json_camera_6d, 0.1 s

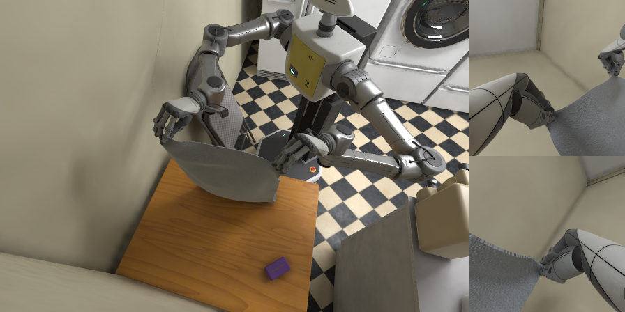R -209 -52 699, -56 81 13, -34 -8 -94, 0, tips 18 45 134, 26 57 137, 5 45 132, -11 51 132. L 121 23 646, -76 65 -2, 36 44 82, 0, tips 17 -42 135, 22 -55 136, 7 -50 135, -11 -52 132. Camera 1889, -2 -52 -86
{"right": {"position": [-0.209, -0.052, 0.699], "rotation": [0.753, 0.574, -0.321, -0.337, -0.083, -0.938], "gripper": 0.000, "thumb": [0.018, 0.045, 0.134], "index": [0.026, 0.057, 0.137], "middle": [0.005, 0.045, 0.132], "ring": [-0.011, 0.051, 0.132]}, "left": {"position": [0.121, 0.023, 0.646], "rotation": [-0.549, -0.615, 0.566, 0.355, 0.441, 0.824], "gripper": 0.000, "thumb": [0.017, -0.042, 0.135], "index": [0.022, -0.055, 0.136], "middle": [0.007, -0.050, 0.135], "ring": [-0.011, -0.052, 0.132]}}

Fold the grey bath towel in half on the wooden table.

{"right": {"position": [-0.209, -0.052, 0.699], "rotation": [0.754, 0.574, -0.321, -0.336, -0.083, -0.938], "gripper": 0.000, "thumb": [0.020, 0.070, 0.123], "index": [0.021, 0.038, 0.129], "middle": [0.005, 0.043, 0.131], "ring": [-0.011, 0.052, 0.132]}, "left": {"position": [0.121, 0.023, 0.646], "rotation": [-0.550, -0.615, 0.565, 0.355, 0.440, 0.825], "gripper": 0.000, "thumb": [0.021, -0.070, 0.123], "index": [0.021, -0.038, 0.129], "middle": [0.006, -0.044, 0.131], "ring": [-0.011, -0.052, 0.132]}}
